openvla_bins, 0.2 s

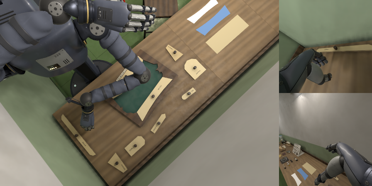R -11 -256 533, 55 -42 73, 82 43 -38, 96, tips 15 -12 123, 21 106 124, 4 106 125, -13 107 122, -28 104 102. L -313 169 1084, -6 20 98, 19 -96 21, 35, tips 15 -22 124, 21 -72 125, 4 -72 126, -12 -73 122, -27 -74 109. Camera 1181, 1 -17 -99

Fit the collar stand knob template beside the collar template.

128 128 128 128 128 128 255 128 128 128 128 128 128 128 128 128 128 128 128 128 128 128 106 152 126 126 122 112 93 128 128 128 128 128 128 128 128 128 128 128 128 128 128 128
